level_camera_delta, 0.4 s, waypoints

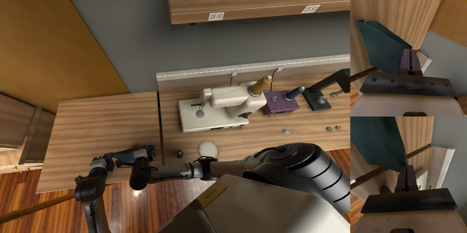R -163 629 67, -16 71 69, -16 -70 69, 2. L -341 628 26, -15 71 68, -16 -70 69, 2. Base. Head -34 69. Camera 850, 0 93 36, 100 0 0

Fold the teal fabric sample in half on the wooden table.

R487539547476498495498 L487541546476499495498 B500500500
